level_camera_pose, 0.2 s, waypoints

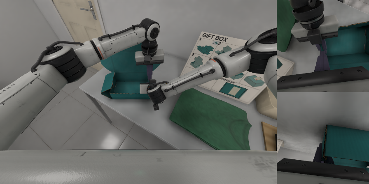R 71 466 400, -1 65 76, -100 0 -1, 8. L 67 400 392, 11 99 3, -99 11 0, 0. Base. Head 0 54. Camera 495, 0 81 58, 100 0 0
R518616350499565576400500499008 L517600348511599503401511500000 B500500500 E500500

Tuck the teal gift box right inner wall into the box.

R518616350499565576400500499023 L517600348510599503401510500000 E499500
